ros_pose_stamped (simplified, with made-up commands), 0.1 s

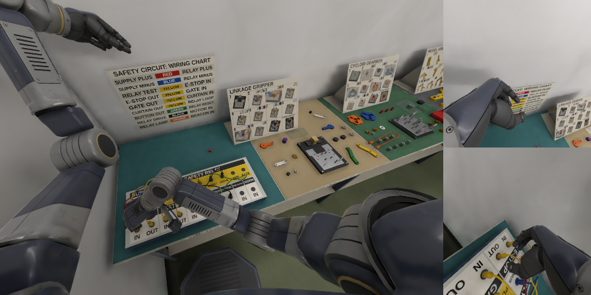R 306 218 114, 21 12 -97, -40 92 3, 34, tips 15 23 124, 23 72 126, 6 72 126, -10 40 66, -22 39 59. L 681 164 522, 10 -70 -71, -99 -14 0, 12, tips 15 -28 125, 15 -66 126, 7 -43 74, -10 -40 66, -21 -39 59. Base. Head -11 52. Camera 109 -13 708, 61 -12 -78, -19 -98 0
right_pose: {position: {x: 0.3062, y: 0.2176, z: 0.1141}, orientation: {x: -0.200, y: 0.972, z: 0.039, w: 0.114}}
right_gripper: {position: 0.0336}
right_thumb: {thumb_x: 0.0151, thumb_y: 0.0230, thumb_z: 0.1244}
right_index: {index_x: 0.0235, index_y: 0.0715, index_z: 0.1258}
right_middle: {middle_x: 0.0061, middle_y: 0.0717, middle_z: 0.1255}
right_ring: {ring_x: -0.0096, ring_y: 0.0402, ring_z: 0.0655}
right_little: {little_x: -0.0217, little_y: 0.0395, little_z: 0.0592}
left_pose: {position: {x: 0.6813, y: 0.1640, z: 0.5223}, orientation: {x: 0.699, y: -0.605, z: 0.288, w: 0.249}}
left_gripper: {position: 0.0115}
left_thumb: {thumb_x: 0.0152, thumb_y: -0.0280, thumb_z: 0.1246}
left_index: {index_x: 0.0152, index_y: -0.0658, index_z: 0.1256}
left_middle: {middle_x: 0.0067, middle_y: -0.0432, middle_z: 0.0737}
left_ring: {ring_x: -0.0095, ring_y: -0.0403, ring_z: 0.0660}
left_little: {little_x: -0.0214, little_y: -0.0387, little_z: 0.0594}
base: {forward: 0.0000, left: 0.0000, turn_left: 0.000}
head: {pan: -0.192, tilt: 0.899}

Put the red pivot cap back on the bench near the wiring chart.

right_pose: {position: {x: 0.3061, y: 0.2178, z: 0.1425}, orientation: {x: -0.200, y: 0.972, z: 0.038, w: 0.113}}
right_gripper: {position: 0.0436}
right_thumb: {thumb_x: 0.0152, thumb_y: 0.0172, thumb_z: 0.1244}
right_index: {index_x: 0.0235, index_y: 0.0756, index_z: 0.1255}
right_middle: {middle_x: 0.0061, middle_y: 0.0758, middle_z: 0.1255}
right_ring: {ring_x: -0.0096, ring_y: 0.0399, ring_z: 0.0654}
right_little: {little_x: -0.0215, little_y: 0.0396, little_z: 0.0588}
left_pose: {position: {x: 0.6810, y: 0.1638, z: 0.5221}, orientation: {x: 0.699, y: -0.605, z: 0.288, w: 0.249}}
left_gripper: {position: 0.0118}
left_thumb: {thumb_x: 0.0152, thumb_y: -0.0281, thumb_z: 0.1246}
left_index: {index_x: 0.0151, index_y: -0.0663, index_z: 0.1256}
left_middle: {middle_x: 0.0066, middle_y: -0.0433, middle_z: 0.0739}
left_little: {little_x: -0.0212, little_y: -0.0386, little_z: 0.0595}
head: {pan: -0.190, tilt: 0.898}
